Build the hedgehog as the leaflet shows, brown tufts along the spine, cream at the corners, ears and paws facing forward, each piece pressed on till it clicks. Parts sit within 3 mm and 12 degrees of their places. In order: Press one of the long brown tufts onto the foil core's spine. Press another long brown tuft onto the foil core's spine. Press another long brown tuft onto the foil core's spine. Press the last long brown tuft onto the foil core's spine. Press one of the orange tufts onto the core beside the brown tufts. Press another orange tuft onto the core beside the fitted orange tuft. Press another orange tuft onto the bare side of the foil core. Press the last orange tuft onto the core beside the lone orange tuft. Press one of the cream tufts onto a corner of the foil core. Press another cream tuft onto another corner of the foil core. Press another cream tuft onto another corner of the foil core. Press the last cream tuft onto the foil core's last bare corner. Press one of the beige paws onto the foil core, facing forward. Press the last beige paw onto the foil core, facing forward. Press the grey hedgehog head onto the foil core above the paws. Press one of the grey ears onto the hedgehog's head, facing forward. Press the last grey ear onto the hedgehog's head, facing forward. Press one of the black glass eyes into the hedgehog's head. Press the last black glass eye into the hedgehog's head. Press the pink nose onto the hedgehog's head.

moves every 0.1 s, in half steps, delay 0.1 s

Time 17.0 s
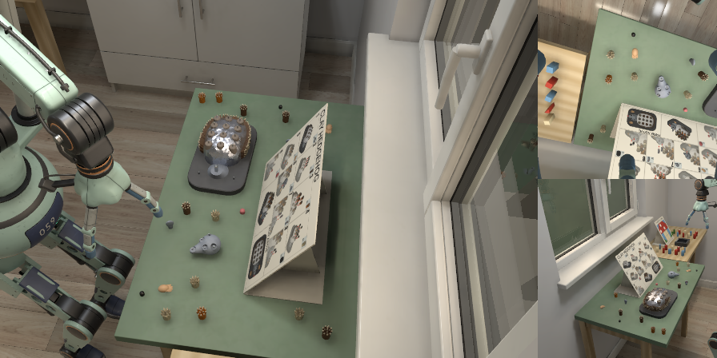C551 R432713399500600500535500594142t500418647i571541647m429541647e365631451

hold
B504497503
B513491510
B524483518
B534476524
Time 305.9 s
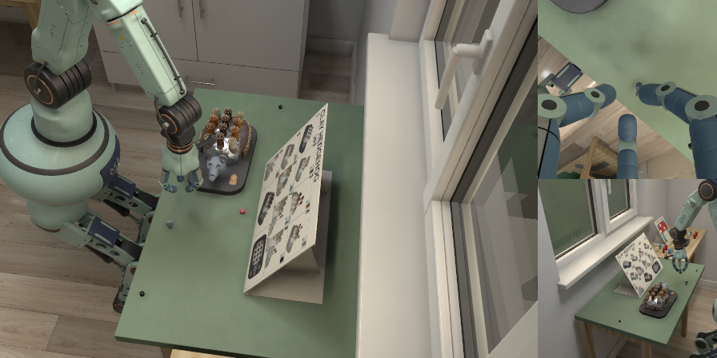C551 R448770460493600502517503402025t500480647i518510647m482510646e413638492

R464556461499484492500
R475556472497486492500
R486548481497488492500
R491532489497492494500
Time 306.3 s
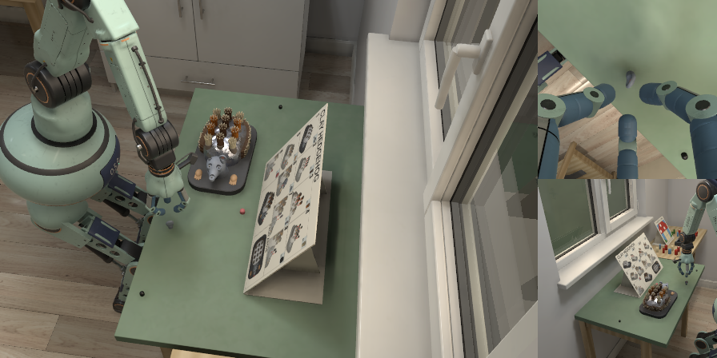C551 R443781453499600501528501404026t500479647i518510647m482511646e418642484

R495520492
hold
R500502500
hold
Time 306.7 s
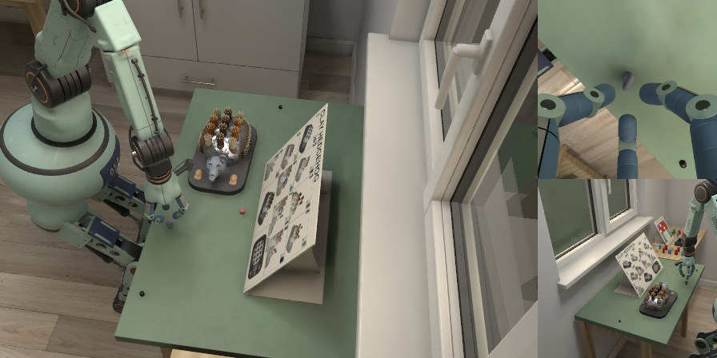C551 R442784452500600500529500404026t500479647i518510647m482511646e419643482

hold
R500504500
R500512498500502500500
R502522498
R502530496500502500500
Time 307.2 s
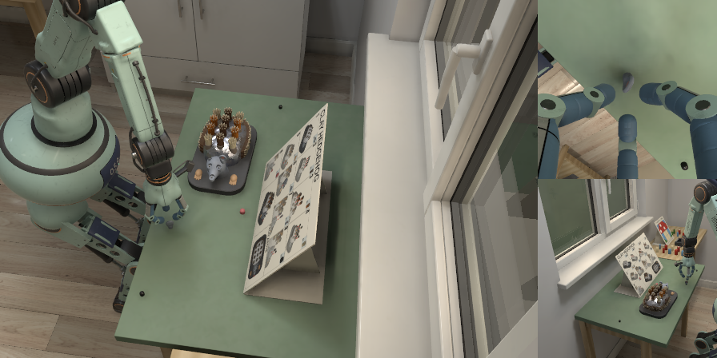C551 R442787452500600500528500404026t500479647i518510647m482511646e421645481

R500534498
R500532500
R502524500500500500500
R502514500
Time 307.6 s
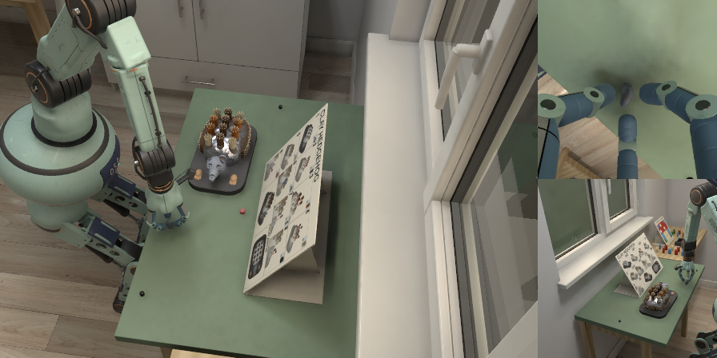C551 R442793452500600500528500404026t500479647i518510647m482511646e425649476

R500506500
hold
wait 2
Rt500505500i495497500m504498500
hold
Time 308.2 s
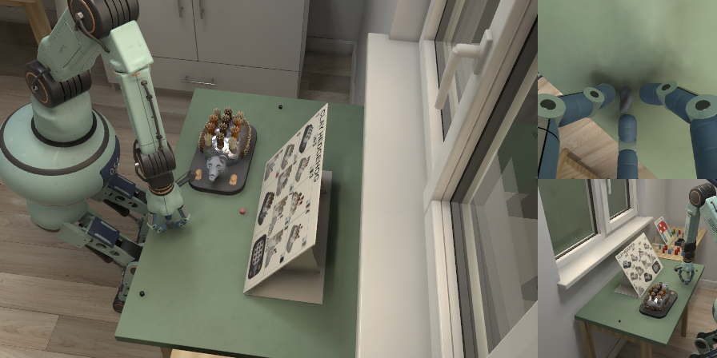C551 R442794452500600500527500404025t500479647i518510647m482511646e426650476

Rt500505500i495497500m504498500
Rt500505500i495497499m504497500
Rt500505500i495497499m504497500
Rt500505500i495497500m504497500
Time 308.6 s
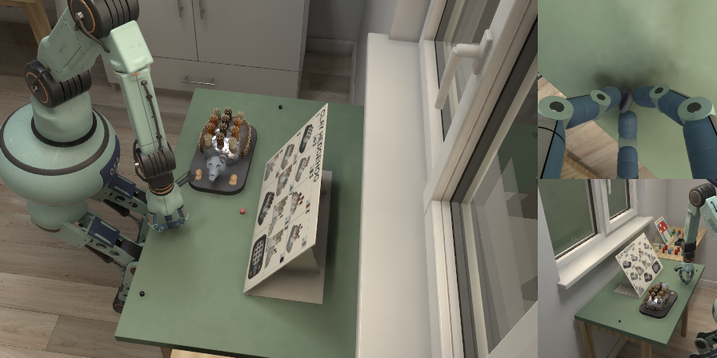C551 R442794452500600500527500404012t500486647i512507647m487508647e426650476

Rt500501500i496498500m504497500
Rt500504498i495497497m506497497
Rt500509494i489494492m511493492
Rt500514492i485491489m516491489
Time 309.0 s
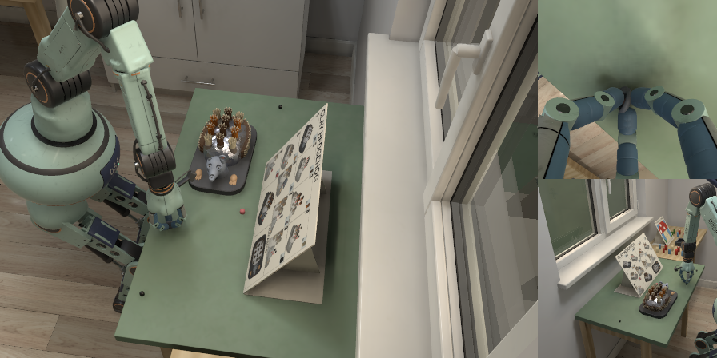C551 R442794452500600500528500404007t500488647i509505647m490506647e426650476

Rm514491491
hold
Ri488491492m509491493
hold
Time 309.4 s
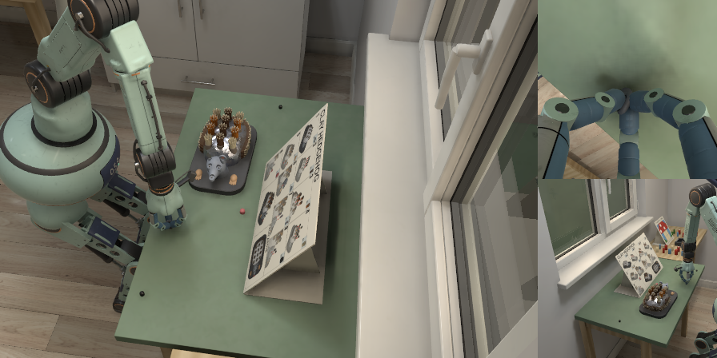C551 R442794452500600500528500404004t500489646i507505645m493506645e426650476

hold
R500498500
R500496500
R500490500i489490492m508490493
R500486500
R500482500
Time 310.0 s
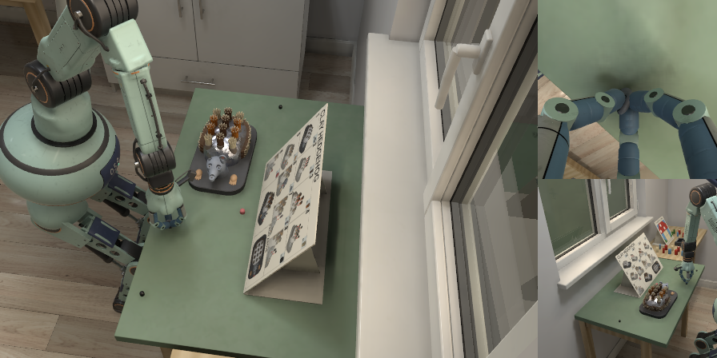C551 R442793452500600500527500404004t500489646i508505645m493506645e425648477

R500478500500498500500
R500478500500492500500
R500476498500482502500i490489492m507489494
R500476500500478502500
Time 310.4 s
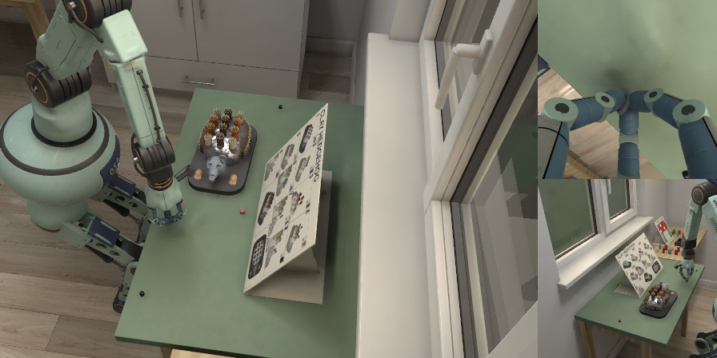C551 R442788452500600500532500405004t500489646i508505645m493506645e421645480

R502478502498478500500
R503478506498476500500
R503478508500474502500
R503478508500474502500
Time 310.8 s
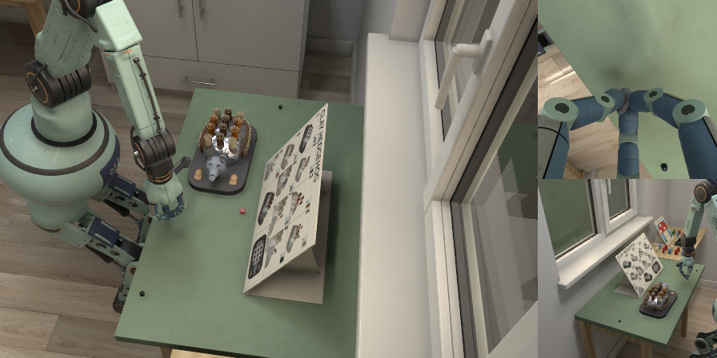C551 R443783452500600499549499413004t500489646i508505645m493506645e418642484

R505480510498474502500
R505482512498474502500
R507482513500472502500
R507484515500470502500m506489495
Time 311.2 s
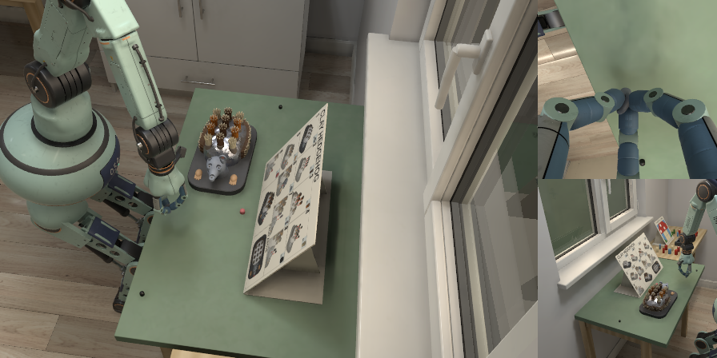C551 R444778454498600498565499424004t500489646i508505645m493506645e415640488

R507486515500470500500
R509486515500470500500
R510488517498470502500i491489493
R510488519498470502500
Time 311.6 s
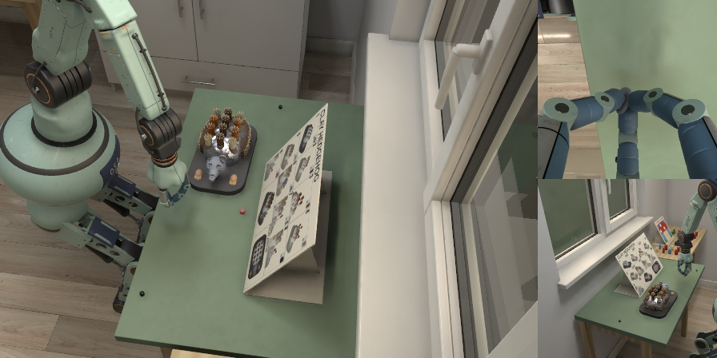C551 R445775458498600497581500442004t500488646i507505645m492505645e414638491

R510488517500468502500
R510490517500468500500
R510490517500468500500i492489493m505489495
R510488519500468502500
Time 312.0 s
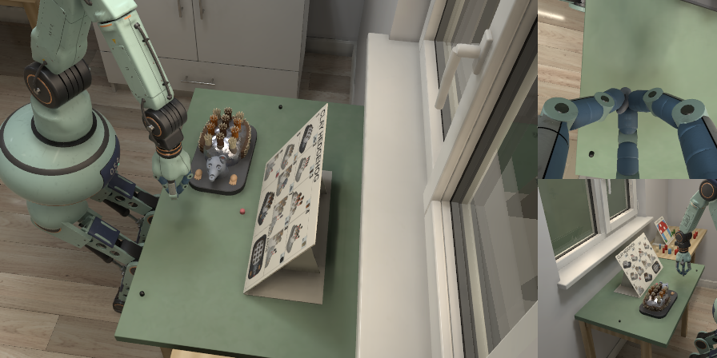C551 R448773462498600496593500463004t500488646i508504645m492505645e412637494

R510488519498468502500
R508490517498468500500
R508490517500466500500
R510488517500468502500t501515492i492489493m504490495
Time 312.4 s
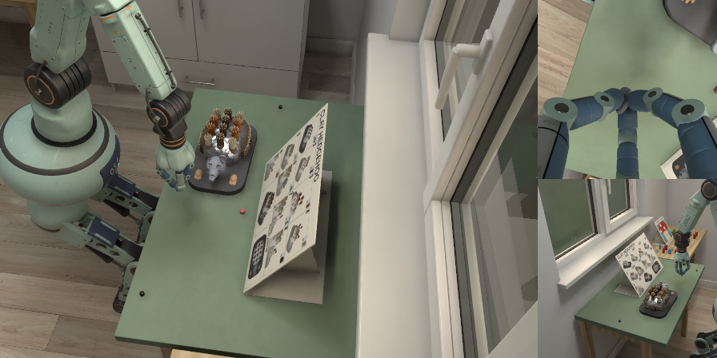C551 R450770466499600494599501488004t500488646i508504645m492505645e410635497

R510490517498470502500
R505494512500480500500
hold
R500500500500500500500
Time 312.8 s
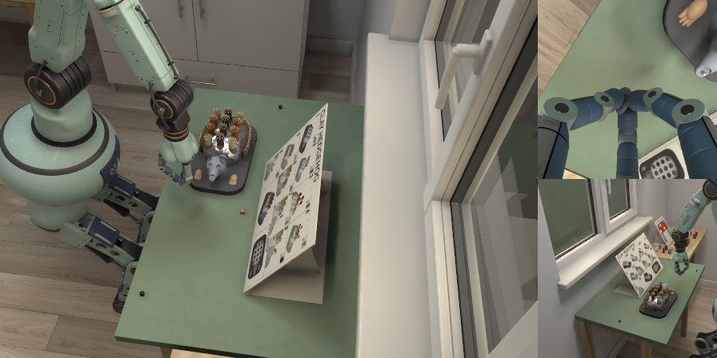C551 R451768469499600494600502506004t500488646i508504645m492505645e408635499

hold
hold
R505496508500486500500
R507492515498472502500
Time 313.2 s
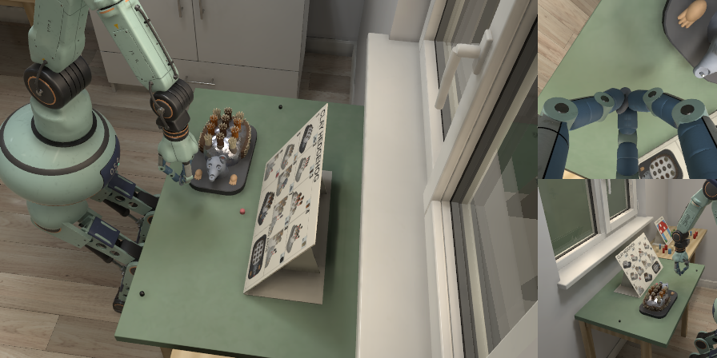C551 R451768469499600493600502507004t500488646i508504645m492505645e408635499

R510490519498466502500
R510492521500466502500
R510494521500466502500
R510494519498466500500
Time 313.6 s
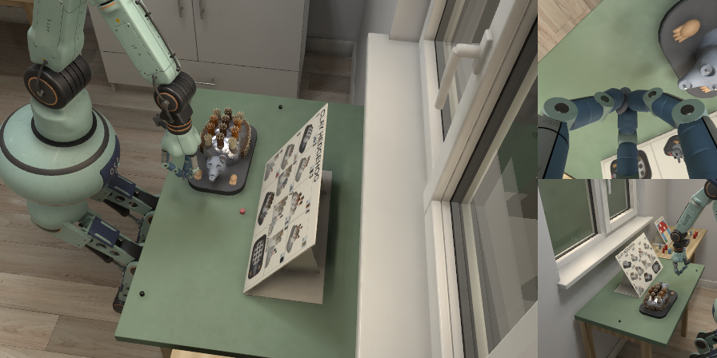C551 R453766473499600492595503532004t500488646i508504645m492505645e407634501

R510494519498468500500
R510496519500468502500
R512498519500468502500
R512498519500468500500m503490496
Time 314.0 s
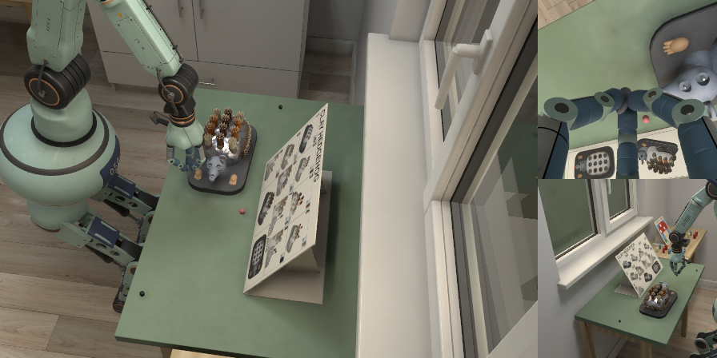C551 R456765477500600491584505555004t500488646i508504645m492505645e406634502

R510498521500468500500
R510500521498470502500
R512500521498470502500
R512498521500470500500
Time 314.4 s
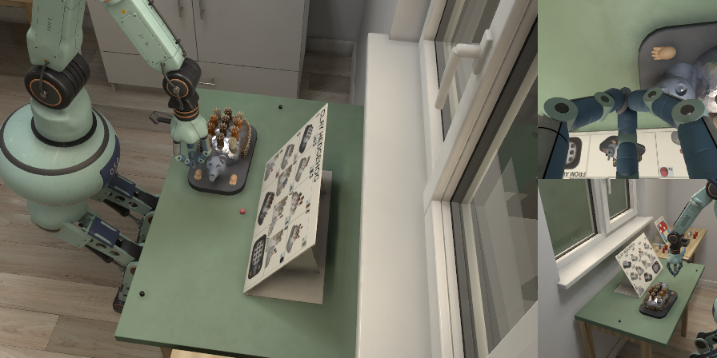C551 R458765482501600490568506573004t500488646i508504645m492505645e406634503

R510498521500472500500
R508500521500472502500
R510502519500472502500
R512502517500474500500
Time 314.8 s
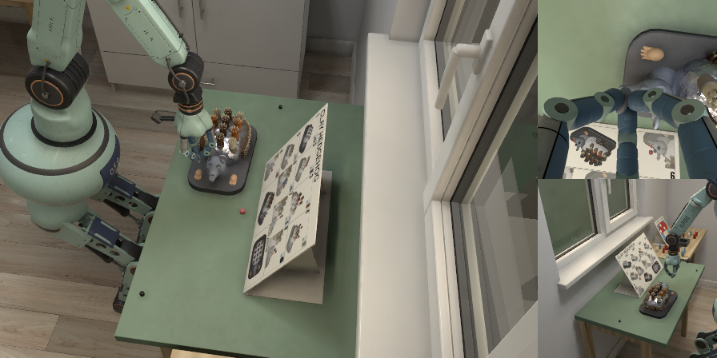C551 R460765487503600491550507586004t500488646i508504645m492505645e407634504

R510502519498474500500t501516491i493489493
R510502521498474500500
R510502521500476500500
R510502521500478502500
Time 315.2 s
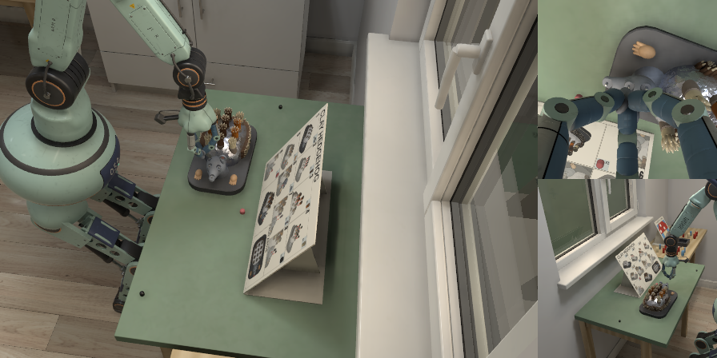C551 R463765491504599490532508594004t500488646i507504645m492505645e408634505

R510506521500478502500
R510510519500480500500
R507516511500488500500
R503520506
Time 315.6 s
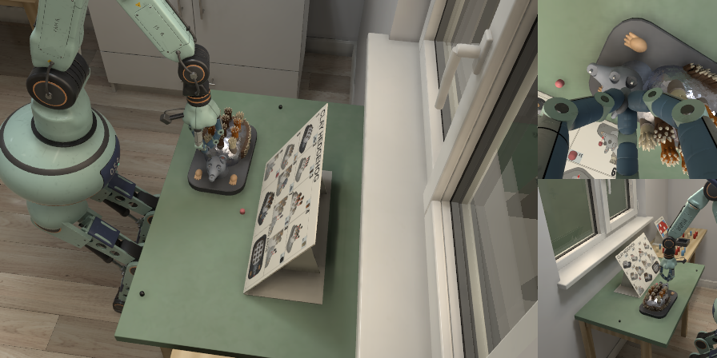C551 R465767495505599490517509598004t500488646i507504645m492505645e411635505

R502518502
R500514502
R500508500
R500506498
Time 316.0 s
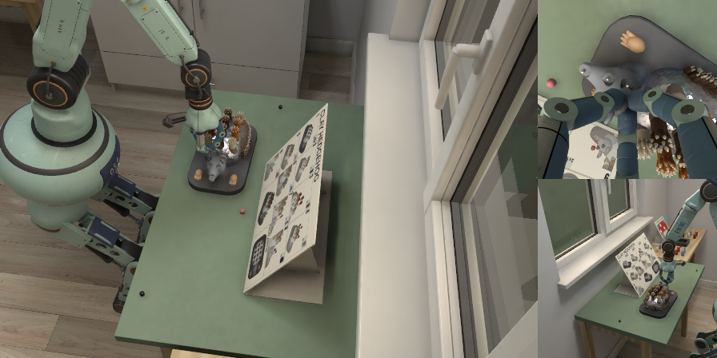C551 R465771496505599491516508598004t500488646i507504645m492505645e414636505

hold
R500500500
hold
hold
R500502500500498500500
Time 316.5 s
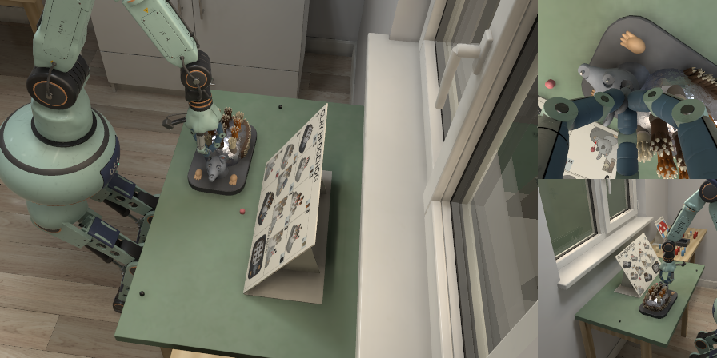C551 R465771496505599491516508598004t500488646i507504645m492505645e414636505

R500502502498496498500
R500504502
R498506502500496498500
R498508500500496498500
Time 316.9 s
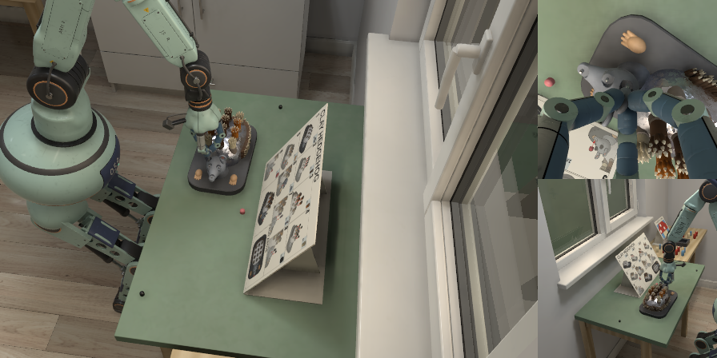C551 R465772496506599490514509599004t500488646i507504645m492505645e414637505

R500506500500496498500
R500504502
R500504500498498498500
R500502500
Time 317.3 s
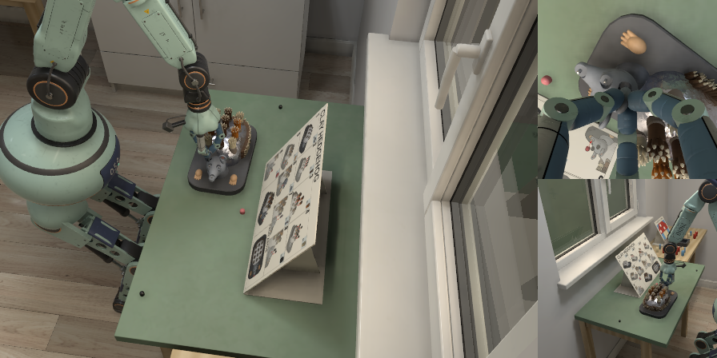C551 R465773496508599489512510599004t500488646i507504645m492505645e415637505

hold
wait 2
R500502500
R500504500
R500504500
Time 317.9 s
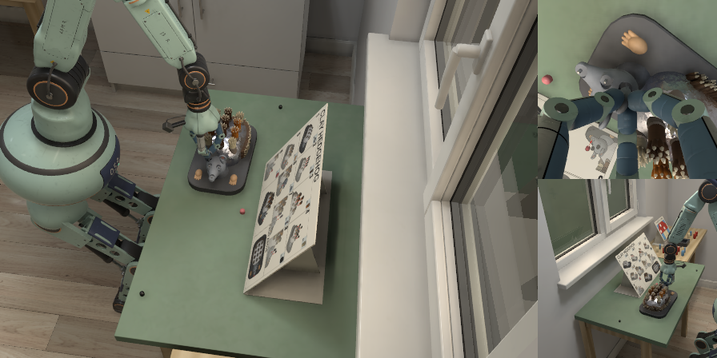C551 R465773496508599489511510599004t500488646i507504645m492505645e415637505

R500504500
R500506500
R500506500
R500506500
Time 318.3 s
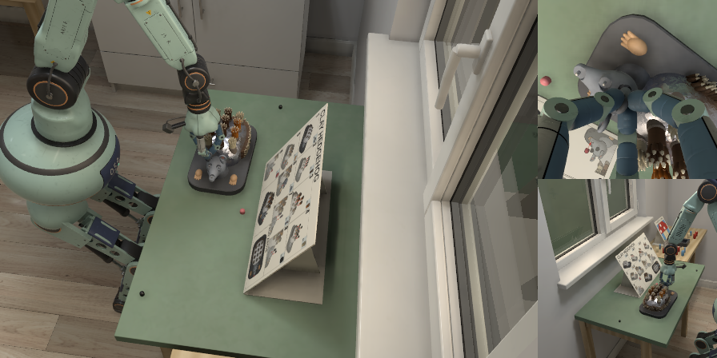C551 R465775496508599489511510599004t500488646i507504645m492505645e416638505

R500506500t501516491i494489494
R500506500
R500506500
R500508500
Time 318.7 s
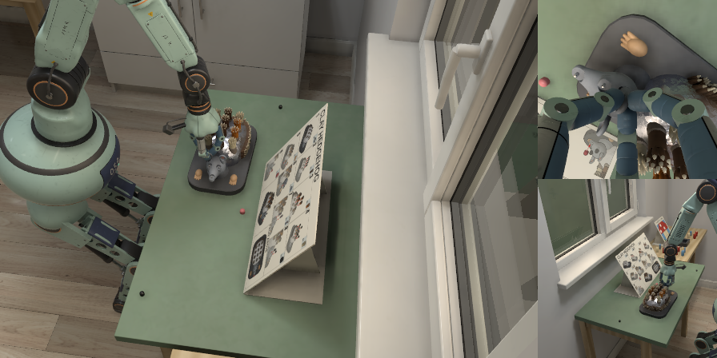C551 R465775496508599489511510599004t500488646i507504645m492505645e417638505

hold
R500500500
hold
hold
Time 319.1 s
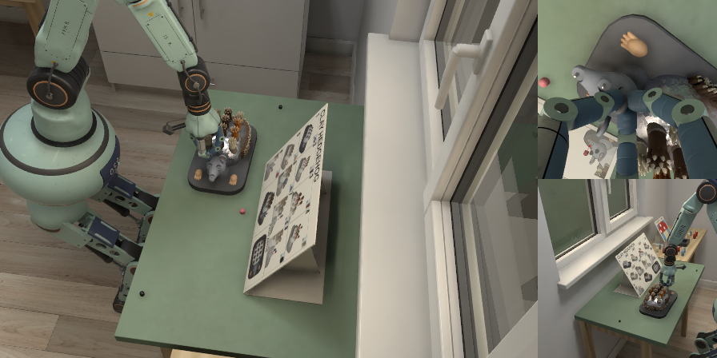C551 R465775496508599489511510599004t500488646i507504645m492505645e417638505

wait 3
R500500500
hold
hold
R500498502
R500498500
hold
hold
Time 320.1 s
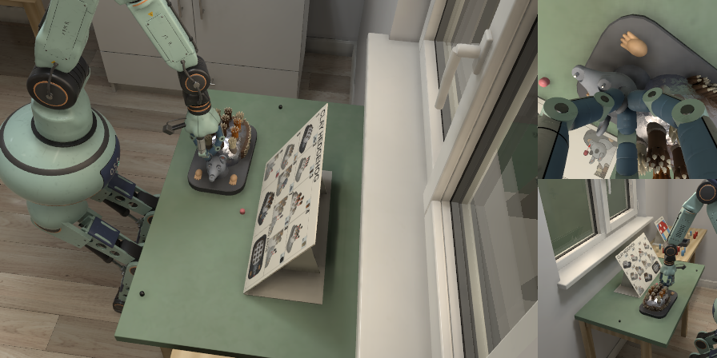C551 R465775496508599489511510599004t500488646i507504645m492504645e417638505

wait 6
Rt500508496i497495498m502495498
R500500500t500499500i499500500m501500500
Rt500498500i502501500m498501500
Rt500496500i504502500m496502500
Rt500495500i506503500m494503500
Ri507503501m494503501
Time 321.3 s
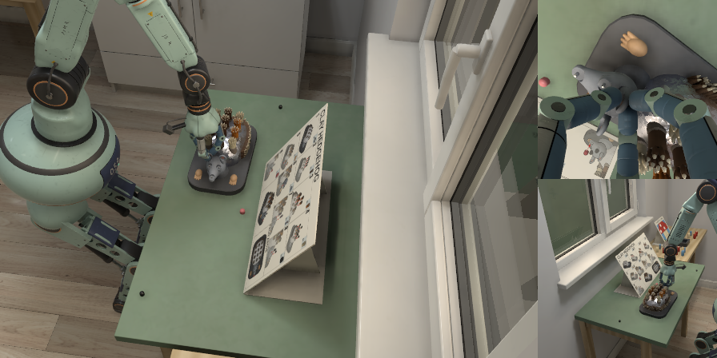C551 R465775496508599489511510599010t500484647i510506645m490506645e417638505

Rt500498500
hold
hold
hold
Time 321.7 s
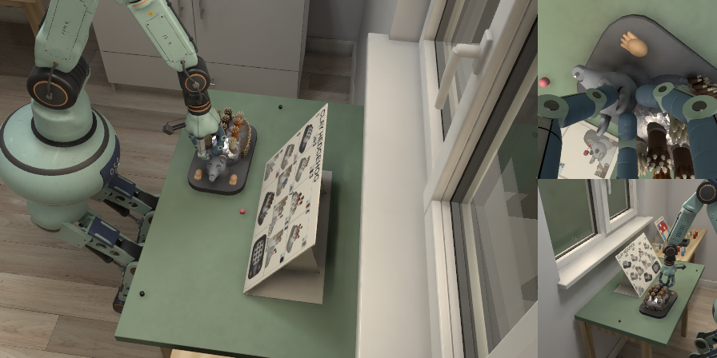C551 R465775496508599489511510599020t500481647i516509646m485509646e417638505

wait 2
R500492500
R500484502
R500468502
R500452496
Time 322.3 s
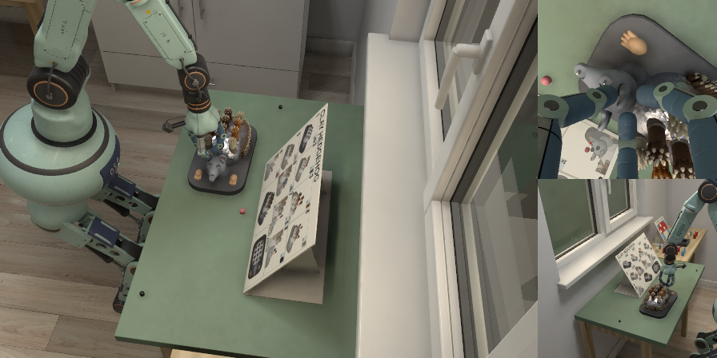C551 R465771496508599489511510599020t500481647i516509646m485509646e413636505

R494446478
R489448465502502500500
R492466475
hold
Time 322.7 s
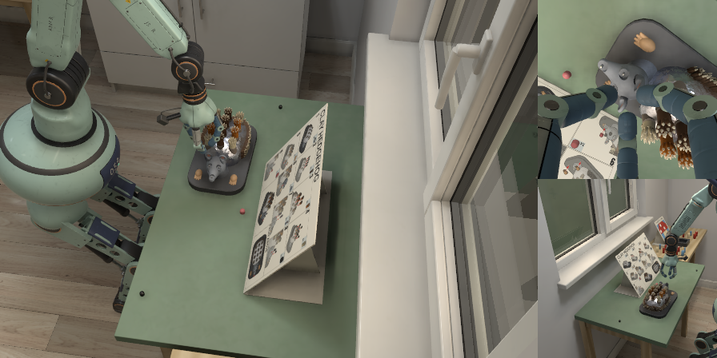C551 R464761491509599490512509599020t500481647i516509646m485509646e403632505

hold
hold
R484498463500508498500
R471498426502514496500
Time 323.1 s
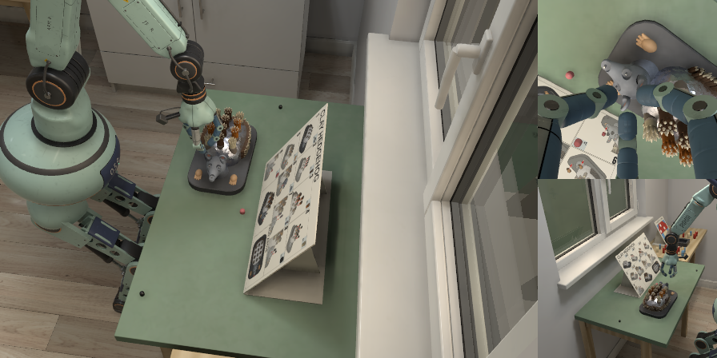C551 R463761488509599490515509599020t500481647i516509646m485509646e402632505

R468496415501518494500
R470494418501520494500i501501500m499500500
R468494421501520494500
R466494417501520492500
